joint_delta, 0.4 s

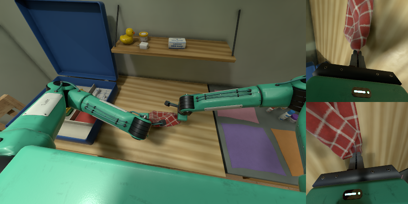R joints 87 29 -117 112 56 -65 6, 528 -97 31, 30 0 -95, 95 -1 30, 2. L joints 68 32 -104 134 27 -98 21, 425 99 71, 54 5 -84, -83 -9 -55, 3. Torso joints 643. Base. Head 9 52. Camera 130 11 647, 61 9 -79, 15 -99 0

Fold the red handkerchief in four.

R501507503506534502480498 L474494502487524510506497 E499500
